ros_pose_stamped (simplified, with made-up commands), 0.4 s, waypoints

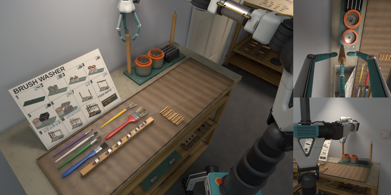R 643 -518 253, 0 0 -100, -35 94 0, 38, tips 0 -25 199, 22 13 200, -22 13 200. Base. Camera 532 499 851, 0 -70 -72, -100 -2 2
pose: {position: {x: 0.6429, y: -0.5176, z: 0.2528}, orientation: {x: 0.178, y: -0.984, z: 0.000, w: 0.002}}
gripper: {position: 0.0377}
thumb: {thumb_x: 0.0000, thumb_y: -0.0250, thumb_z: 0.1993}
index: {index_x: 0.0220, index_y: 0.0129, index_z: 0.2000}
middle: {middle_x: -0.0219, middle_y: 0.0129, middle_z: 0.2001}
base: {forward: 0.0000, left: 0.0000, turn_left: 0.000}

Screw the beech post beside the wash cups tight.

pose: {position: {x: 0.6435, y: -0.5169, z: 0.2523}, orientation: {x: 0.461, y: -0.887, z: -0.001, w: 0.003}}
gripper: {position: 0.0379}
thumb: {thumb_x: 0.0000, thumb_y: -0.0256, thumb_z: 0.1992}
index: {index_x: 0.0220, index_y: 0.0130, index_z: 0.1999}
middle: {middle_x: -0.0213, middle_y: 0.0127, middle_z: 0.2000}
base: {forward: 0.0000, left: 0.0000, turn_left: 0.001}
